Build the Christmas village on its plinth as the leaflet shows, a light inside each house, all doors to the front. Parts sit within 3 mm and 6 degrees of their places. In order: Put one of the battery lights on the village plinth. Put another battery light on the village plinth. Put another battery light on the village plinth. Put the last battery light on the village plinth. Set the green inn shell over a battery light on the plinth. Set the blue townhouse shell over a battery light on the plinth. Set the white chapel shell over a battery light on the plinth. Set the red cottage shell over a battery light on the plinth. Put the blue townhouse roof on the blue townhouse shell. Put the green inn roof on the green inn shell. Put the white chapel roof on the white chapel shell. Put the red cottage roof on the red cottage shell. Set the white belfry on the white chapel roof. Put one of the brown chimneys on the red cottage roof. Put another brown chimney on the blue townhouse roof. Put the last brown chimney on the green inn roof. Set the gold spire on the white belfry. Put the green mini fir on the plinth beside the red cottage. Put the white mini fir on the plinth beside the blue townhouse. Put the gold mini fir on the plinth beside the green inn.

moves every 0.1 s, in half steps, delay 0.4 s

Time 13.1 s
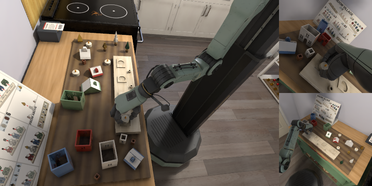C551 R508658339500600500403500475032t519528649i531579650m508580650r486552567e603620401

Rr500500505
R500498500r500500503
R498492500i500499500r500500502
R498482500
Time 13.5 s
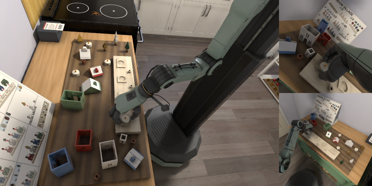C551 R508658339500600500403500475056t519519649i530595650m508592650r487549575e603620401

R500464500
R499446504
R491432512
R479426522
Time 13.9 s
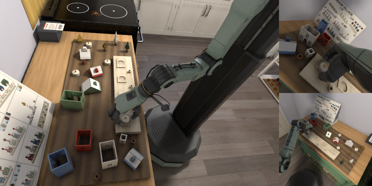C551 R508657339500600500403500475057t519519649i531594650m508594650r487549579e603620401

R458444542500502498500
R439466560500504498500
R431484568500504500500
R431494570500504500500
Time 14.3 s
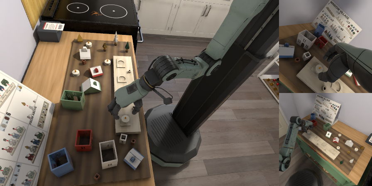C551 R506644341499600500403499475056t519519649i531594650m508594650r487549579e599619399

R433494571500506500500
R432492566
R432496565502504502500
R433500567502506502500
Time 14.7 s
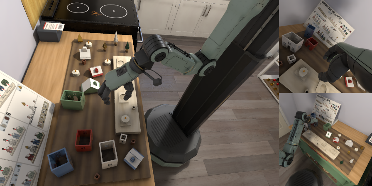C551 R493638354500600499403500477056t519519649i531594650m508594650r487549579e590618398

R435502569502506500500
R433504569502506500500
R432502566
R432498566500504502500
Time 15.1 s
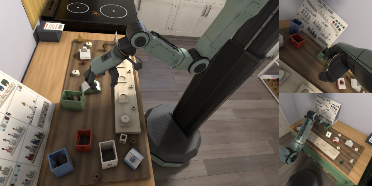C551 R478637369500600499402500480056t519519649i531594650m508594650r487549579e581616399

R431496570500506502500
R432500575502506502500
R432502573502504502500
R435510567502504502500
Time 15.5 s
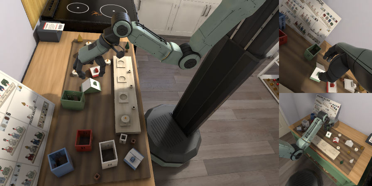C551 R463637384501600500401501484056t519519649i531594650m508594650r487549579e569612402

R444538555500504502500
R458566542500504502500
R477582521
R493586505
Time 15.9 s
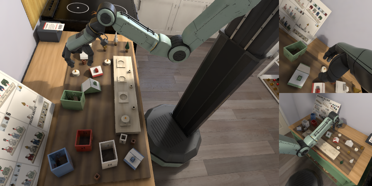C551 R447637400500600500401500487056t519519649i531594650m508594650r487549579e557606407

R500574498
R502558498
R500540498
R501526496
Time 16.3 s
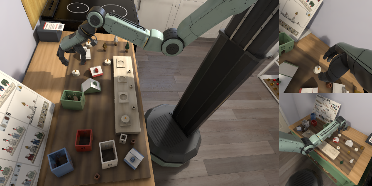C551 R439652408501600499401501489056t519519649i531594650m508594650r487549579e554604410

hold
hold
R500500500
hold
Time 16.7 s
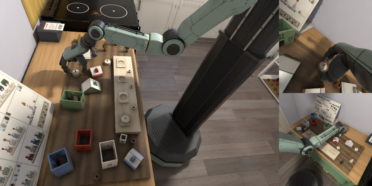C551 R439663408500600499401500489056t519519649i531594650m508594650r487549579e554605409

Rt500502500i500498500m500498500
R498498502t500505500i500495500m500495500
R498496502t500505500m500495500
R498496502t500505500i500495500m500495500
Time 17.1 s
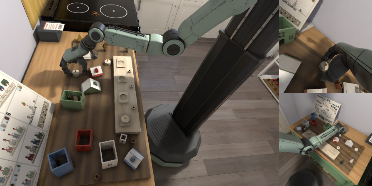C551 R439664408500600499401500489056t519519649i531594650m508594650r487549579e555605409

R500498500t500504500i500495500m500495500
Rt500504500i500495500m500495500
Rt500504500i500495500m500495500
Rt500504500i500495500m500495500
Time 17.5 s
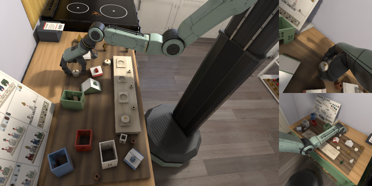C551 R439664408499600499401499489046t519524649i531589650m508589650r487549579e554604410

Rt500505500i500495500m500495500
Rt500505500i500495500m500495500
Rt500501500i500495500m500495500
Rt500502500i500499500m500499500
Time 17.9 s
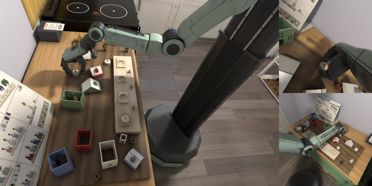C551 R439664408500600499401499489035t520528649i531582650m508582650r487549579e554604409

Rt500506498i500498499m500499499r500500499
Rt501511498i499497499m500498499r500500496
Rt501512497i499495498m500496498
Rm500495498r500500496
Ri499494499r500500497
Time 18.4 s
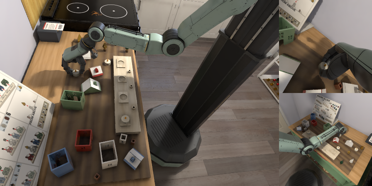C551 R439664408500600499401499489030t519529649i531579650m508578650r487549579e554604409

Rm500495498r500500497
R500498500r500501497
R500492500
R500486498r500501497
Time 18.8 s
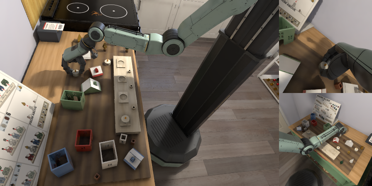C551 R439664408500600499401500489028t520532649i531579650m508578650r487549575e554604409

R500476500
R500468500r500501497
R500456500
R500444500
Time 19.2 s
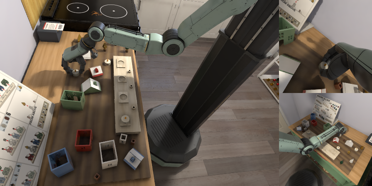C551 R439663408500600499401499489028t520532648i531579650m508578650r487550571e554604409

R500432498
R510430494
R535442483500500498500
R558460470
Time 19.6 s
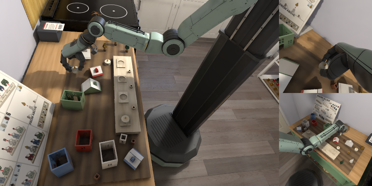C551 R439654408499600500401499489028t520532648i531579650m508578650r486551568e554604409

R572482461
R577498458
R575504458
R575504458
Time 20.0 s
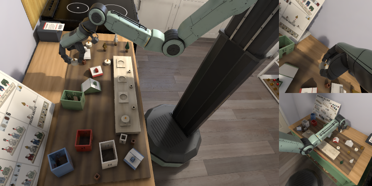C551 R444641406499600500401499489028t520532648i531579650m508578650r486551568e558607408

R577504458
R577502458
R576504456
R576506454
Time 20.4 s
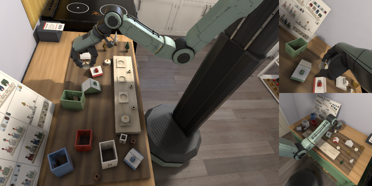C551 R460639397499600500401499489028t520532648i531579650m508578650r486551568e573614405

R576504454
R576502454
R576504454
R574510455
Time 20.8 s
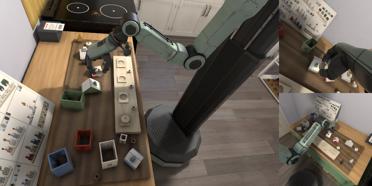C551 R477640387499600500401499489028t520532648i531579650m508578649r486551568e587618403

R566522462
R554536471
R533548483
R514552493
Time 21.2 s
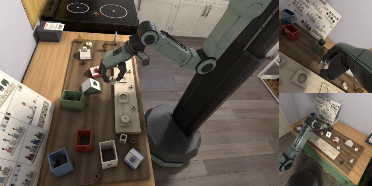C551 R494640377499600500401499489028t520532648i531579650m508578649r486551568e602620403

R503544497
R498532498
R498520498
R500512500
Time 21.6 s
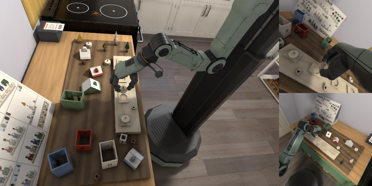C551 R504649372500600500401500489028t520532648i531579650m508578649r486551568e611620406

R500506500
hold
hold
hold
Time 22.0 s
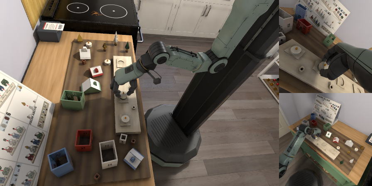C551 R504655371500600500401500489028t520532648i531579650m508578649r486551568e612620406

hold
R502500502
R502502502
hold
R500504498
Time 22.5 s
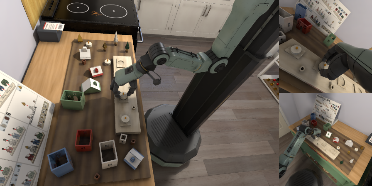C551 R504656371500600500401500489028t520532648i531579650m508578649r486551568e612620406

R500504498i499493498m500496499r500501499
R500504500
R502504500
R502504500
